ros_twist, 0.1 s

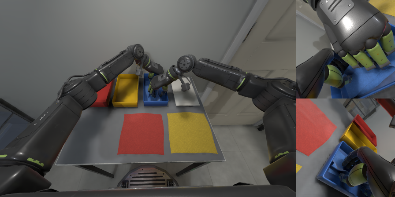R 495 -65 35, 10 0 -99, 0 100 0, 21, tips 15 29 124, 21 64 125, 4 65 126, -13 64 122, -28 67 109. L 600 -62 34, 15 0 -99, 0 100 0, 22, tips 15 -28 125, 21 -65 126, 4 -65 126, -13 -66 121, -28 -68 109. Base. Camera 100 -3 488, 63 -2 -77, -3 -100 0

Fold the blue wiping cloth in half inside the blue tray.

right_twist: {linear: {x: -0.004, y: -0.003, z: 0.048}, angular: {x: 0.00, y: 0.00, z: 0.00}}
right_gripper: {position: 0.021}
right_thumb: {thumb_x: 0.000, thumb_y: 0.000, thumb_z: 0.000}
right_index: {index_x: 0.000, index_y: 0.000, index_z: 0.000}
right_middle: {middle_x: 0.000, middle_y: 0.000, middle_z: 0.000}
right_ring: {ring_x: 0.000, ring_y: 0.000, ring_z: 0.000}
right_little: {little_x: 0.000, little_y: 0.000, little_z: 0.000}
left_twist: {linear: {x: 0.002, y: 0.001, z: 0.040}, angular: {x: 0.00, y: 0.00, z: 0.00}}
left_gripper: {position: 0.022}
left_thumb: {thumb_x: 0.000, thumb_y: 0.000, thumb_z: 0.000}
left_index: {index_x: 0.000, index_y: 0.000, index_z: 0.000}
left_middle: {middle_x: 0.000, middle_y: 0.000, middle_z: 0.000}
left_ring: {ring_x: 0.000, ring_y: 0.000, ring_z: 0.000}
left_little: {little_x: 0.000, little_y: 0.000, little_z: 0.000}
cmd_vel: {linear: {x: 0.000, y: 0.000}, angular: {z: 0.00}}
